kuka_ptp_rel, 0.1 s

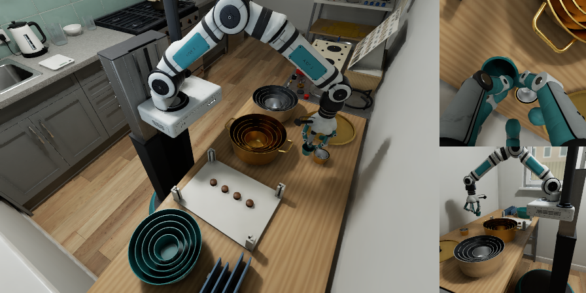R joints -24 41 86 -3 57 -55, 611 228 171, -3 -7 -100, 16 98 -7, 29, tips 0 -13 146, 14 -4 147, 16 22 108, -16 22 108, -15 -4 147. Torso joints 763. Base. Camera 706 -472 835, -43 52 -74, 79 61 -3

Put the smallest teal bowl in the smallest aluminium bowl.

PTP_REL {A1 -1.62, A2 3.04, A3 -5.36, A4 -0.38, A5 2.73, A6 1.76}
GRIP(13.3)
